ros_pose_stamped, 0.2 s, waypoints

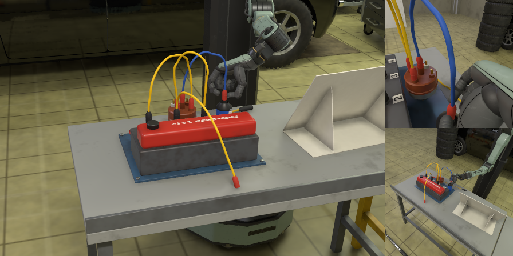R 478 -318 130, 32 -38 -86, -77 -64 0, 14, tips 22 32 129, 23 78 131, 8 53 86, -13 48 78. Base. Camera 1935 -1004 843, -83 33 -46, 36 93 2
pose: {position: {x: 0.4780, y: -0.3181, z: 0.1299}, orientation: {x: 0.875, y: -0.409, z: 0.236, w: 0.109}}
gripper: {position: 0.0143}
thumb: {thumb_x: 0.0224, thumb_y: 0.0323, thumb_z: 0.1290}
index: {index_x: 0.0234, index_y: 0.0783, index_z: 0.1309}
middle: {middle_x: 0.0083, middle_y: 0.0531, middle_z: 0.0860}
ring: {ring_x: -0.0134, ring_y: 0.0482, ring_z: 0.0777}
base: {forward: 0.0000, left: 0.0000, turn_left: 0.000}

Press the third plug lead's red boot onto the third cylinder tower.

pose: {position: {x: 0.4783, y: -0.3181, z: 0.1297}, orientation: {x: 0.875, y: -0.409, z: 0.236, w: 0.109}}
gripper: {position: 0.0124}
thumb: {thumb_x: 0.0225, thumb_y: 0.0341, thumb_z: 0.1286}
index: {index_x: 0.0234, index_y: 0.0784, index_z: 0.1309}
middle: {middle_x: 0.0083, middle_y: 0.0527, middle_z: 0.0892}
ring: {ring_x: -0.0134, ring_y: 0.0485, ring_z: 0.0798}
base: {forward: 0.0000, left: 0.0000, turn_left: 0.001}
